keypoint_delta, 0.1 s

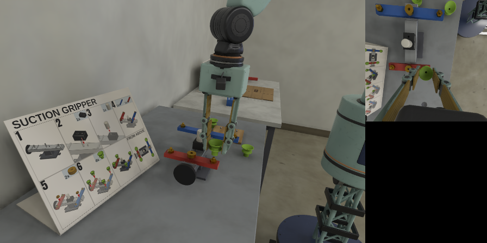R 124 337 658, 0 100 0, 91 0 -41, 44. Base. Camera 500, 2 38 92, 100 -6 0

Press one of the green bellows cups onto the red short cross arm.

R499502496503500498495500501 B500500500
